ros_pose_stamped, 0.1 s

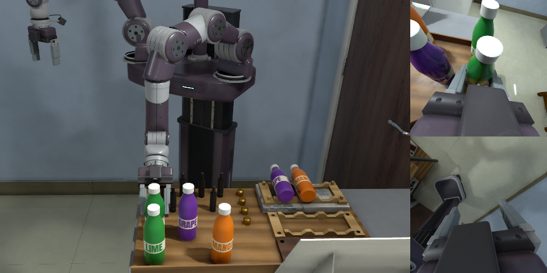R 214 -513 316, 0 0 -100, 0 -100 0, 94. L 547 194 90, 70 42 -57, 52 -86 0, 51. Base. Camera 1273 692 752, -80 -40 -44, -46 89 4
right_pose: {position: {x: 0.2138, y: -0.5134, z: 0.3161}, orientation: {x: -1.000, y: 0.000, z: 0.001, w: 0.001}}
right_gripper: {position: 0.0940}
left_pose: {position: {x: 0.5472, y: 0.1943, z: 0.0902}, orientation: {x: -0.854, y: -0.238, z: -0.446, w: 0.123}}
left_gripper: {position: 0.0514}
base: {forward: 0.0000, left: 0.0000, turn_left: 0.000}

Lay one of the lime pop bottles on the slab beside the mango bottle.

right_pose: {position: {x: 0.2140, y: -0.5131, z: 0.3163}, orientation: {x: -1.000, y: 0.000, z: 0.000, w: 0.000}}
left_pose: {position: {x: 0.5471, y: 0.1948, z: 0.1038}, orientation: {x: -0.855, y: -0.238, z: -0.443, w: 0.122}}
left_gripper: {position: 0.0414}
